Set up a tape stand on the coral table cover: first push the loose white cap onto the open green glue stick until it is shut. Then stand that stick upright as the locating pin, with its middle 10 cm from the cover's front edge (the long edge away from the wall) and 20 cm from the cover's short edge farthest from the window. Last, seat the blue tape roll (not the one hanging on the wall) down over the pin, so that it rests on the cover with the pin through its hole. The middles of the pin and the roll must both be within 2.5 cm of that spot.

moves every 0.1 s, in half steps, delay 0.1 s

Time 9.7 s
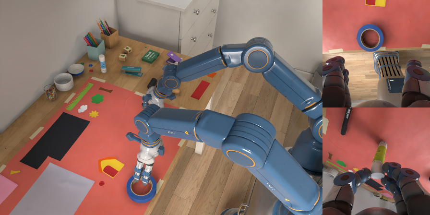C548 R486740465456590506530521407019t500479615i515520617m485520617e578656450 L492726393500600500543500590115t500572616i515429617m485429617e548639350

R501504501
R501504501
R500502503497500500500
R499502501493500499500
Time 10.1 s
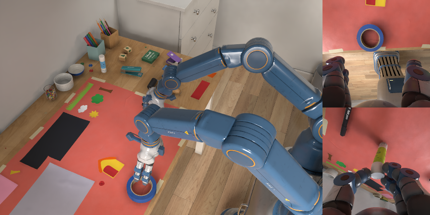C548 R486741466456590507530521407019t500479615i515520617m485520617e578657450 L492726393500600500543500590115t500572616i515429617m485429617e548639350

R500502503487500496500
R499502504483500494500
R499504504483500494500
R500506503484500496500
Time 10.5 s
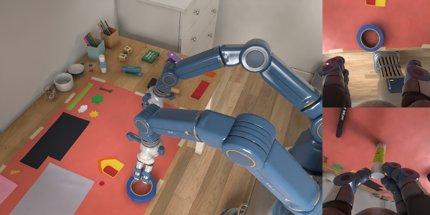C548 R486741466459591499530512405019t500479615i515520617m485520617e578661455 L492726393500600500543500590115t500572616i515429617m485429617e548639350

R500502500491498497500
R500500500
R500498500500500500500
hold
